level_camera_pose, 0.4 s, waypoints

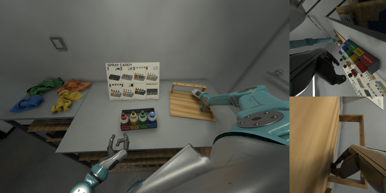R 454 590 624, 50 63 60, -66 -17 73, 5, tips 15 31 124, 16 58 125, 6 44 66. L -124 473 202, -15 9 98, -99 0 -15, 23, tips 15 -20 124, 15 -74 125, 6 -44 74. Base. Head -32 45. Camera 615, 0 70 71, 100 0 0
R613647406550563560434483573005t500500500i500500500m500500500 L469618301485509598401500485023t500500500i500500500m500500500 B500500500 E500500

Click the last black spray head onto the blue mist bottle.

R608646399550563560434483573000t501508498i501492498m500500497 Li500501500 E499499
